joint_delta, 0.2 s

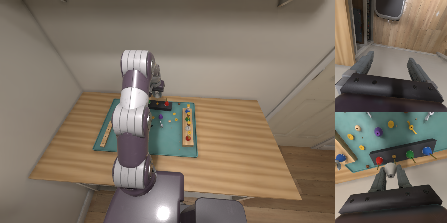R joints 90 38 11 86 -2 32 7, 56 -699 962, -2 -23 -97, 100 -9 0, 31. L joints -16 7 18 101 0 54 16, 404 87 1075, 0 0 -100, 0 100 0, 94. Torso joints 721. Base. Head -86 52. Camera -54 -78 1590, 4 -61 -79, -100 -7 0

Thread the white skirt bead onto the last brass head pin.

R492544484444502523496497 B500500500 E501500
